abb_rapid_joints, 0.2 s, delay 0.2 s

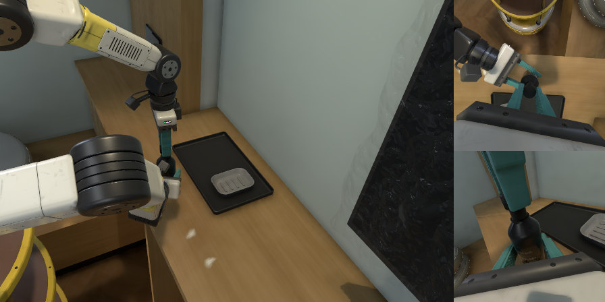R joints 19 66 25 110 -60 -34 -13, 658 87 52, 48 77 -42, 85 -53 0, 55. L joints -38 50 -45 91 30 54 156, 651 75 162, 1 0 -100, 17 99 0, 29. Camera 379 -696 849, 40 65 -65, 88 -47 7
T_ROB_R: MoveAbsJ [19.4,65.6,25.1,110.4,-59.8,-34.5,-13.3], vmax, fine, tool0;
T_ROB_R: g_MoveTo 55.3;
T_ROB_L: MoveAbsJ [-37.7,49.8,-44.9,90.5,29.5,53.6,156.4], vmax, fine, tool0;
T_ROB_L: g_MoveTo 28.6;

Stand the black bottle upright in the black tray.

T_ROB_R: MoveAbsJ [19.4,65.7,25.2,110.4,-59.8,-34.4,-13.2], vmax, fine, tool0;
T_ROB_R: g_MoveTo 45.5;
T_ROB_L: MoveAbsJ [-37.4,50.5,-44.5,90.8,30.0,52.7,156.1], vmax, fine, tool0;
T_ROB_L: g_MoveTo 18.7;
